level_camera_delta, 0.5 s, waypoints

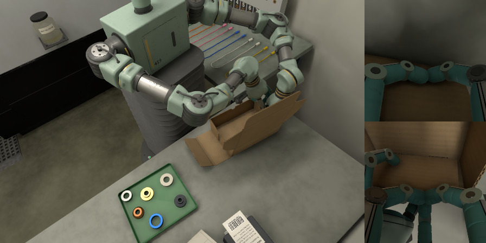R 275 786 647, 43 90 -1, 5 -1 100, 0, tips 0 -7 132, 4 2 133, -5 2 132. L 308 847 594, -13 98 -12, 94 8 -33, 7, tips 0 10 132, 7 0 128, -13 -10 133. Base. Camera 869, -9 80 59, 99 12 0

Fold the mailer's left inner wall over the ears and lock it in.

R497523499500500501524t500519482i474485470m526485470 L499501500500500500494t500496497i496498500m504508496
